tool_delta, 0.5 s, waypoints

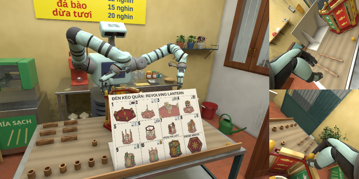R -142 295 786, -2 99 -12, -92 -7 -39, 5, tips 14 26 104, 14 50 106, 6 38 53. L 312 318 1030, 0 100 0, 12 0 99, 29, tips 12 -19 104, 17 -60 106, 3 -60 105. Base. Camera 510, 1 33 94, 100 -3 0

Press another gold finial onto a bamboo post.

R500499504500500500495t501509498i501492497m500499501 L500500500500500500499t500500500i500500500m500501500 B500500500
